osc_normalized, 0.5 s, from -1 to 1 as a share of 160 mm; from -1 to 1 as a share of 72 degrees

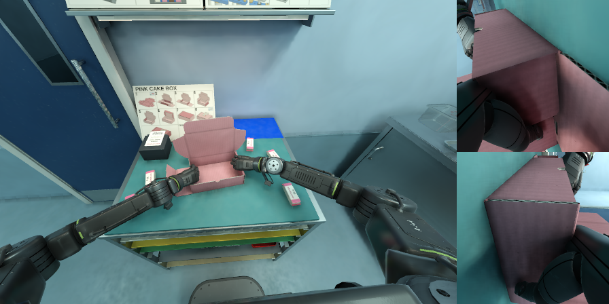R 577 -87 899, 73 21 -65, -12 98 18, 7, tips 14 26 105, 18 44 104, 3 47 104, -10 48 103, -22 50 92. L 543 122 899, 84 12 -53, -13 99 2, 0, tips 9 -34 103, 17 -43 105, 5 -43 106, -11 -43 101, -23 -42 91. Base. Head -5 46. Camera 123 -4 1453, 69 -6 -72, -9 -100 0

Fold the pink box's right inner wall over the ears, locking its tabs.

[0.000, 0.000, 0.000, 0.000, 0.000, 0.000, 1.00, -0.006, -0.035, 0.010, -0.002, 0.019, 0.008, -0.005, 0.009, 0.004, 0.003, 0.008, 0.001, 0.001, 0.016, 0.003, 0.001, 0.000, 0.000, 0.000, 0.000, 0.000, 1.00, 0.000, 0.000, 0.000, 0.000, 0.000, 0.000, 0.000, 0.000, 0.000, 0.000, 0.000, 0.000, 0.000, 0.000, 0.000, 0.001, 0.001, 0.001, 0.000, 0.000]
